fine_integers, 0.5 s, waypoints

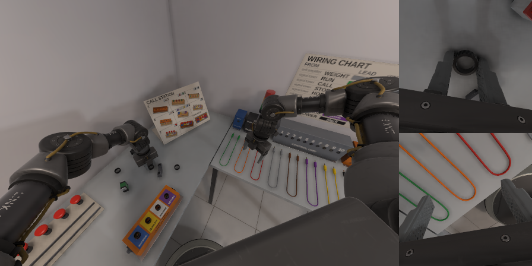R 452 -410 871, 0 0 -100, -97 -25 0, 89. L 608 124 763, 0 0 -100, 38 -93 0, 31. Base. Camera 128 -24 1454, 67 -20 -71, -29 -96 0
45151,-40985,87147,24852,-19158,-47,8950,60788,12439,76344,-30825,-6001,14,3092,0,0,0

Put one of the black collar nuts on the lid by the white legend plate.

45088,-41044,87170,24867,-19249,-29,8950,60347,12377,82491,-30824,-5958,-29,0,32,0,-8
